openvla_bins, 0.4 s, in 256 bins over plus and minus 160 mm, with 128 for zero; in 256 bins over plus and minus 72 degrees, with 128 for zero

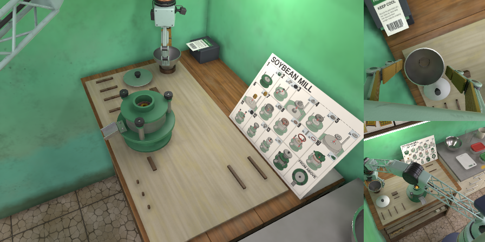R -69 -315 1327, 0 69 72, -4 72 -69, 150. Base. Camera 835, 0 -70 -72

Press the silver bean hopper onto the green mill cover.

128 128 128 128 128 128 170 128 128 128
